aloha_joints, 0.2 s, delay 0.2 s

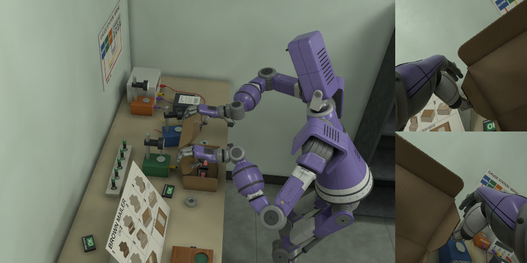R joints 101 36 -93 111 0 -65 93, 616 -29 192, 63 14 -77, 76 11 64, 60, tips 19 10 125, 21 84 126, 4 84 126, -13 85 122. L joints 44 43 -27 128 -12 -69 58, 564 238 192, 67 13 -74, -72 -16 -68, 60, tips 19 -9 125, 21 -84 125, 4 -84 125, -12 -85 121. Torso joints 457. Base. Camera 216 1538 1425, 18 -76 -62, -96 -27 5
[0.764, 0.755, -0.465, 2.232, -0.205, -1.212, 1.009, 0.62, 0.019, -0.009, 0.125, 0.021, -0.084, 0.125, 0.004, -0.084, 0.125, -0.012, -0.085, 0.121, 1.771, 0.628, -1.623, 1.938, -0.007, -1.133, 1.615, 0.62, 0.019, 0.010, 0.125, 0.021, 0.084, 0.126, 0.004, 0.084, 0.126, -0.013, 0.085, 0.122, 0.457, 0.000, 0.000, 0.000]

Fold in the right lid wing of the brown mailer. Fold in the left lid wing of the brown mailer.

[0.934, 0.678, -0.417, 2.163, 0.134, -1.457, 0.924, 0.62, 0.019, -0.010, 0.125, 0.021, -0.084, 0.125, 0.004, -0.084, 0.125, -0.012, -0.085, 0.121, 1.875, 0.581, -1.583, 1.827, 0.445, -1.089, 1.491, 0.62, 0.019, 0.009, 0.124, 0.021, 0.084, 0.125, 0.004, 0.085, 0.126, -0.013, 0.084, 0.122, 0.457, 0.000, 0.000, 0.000]
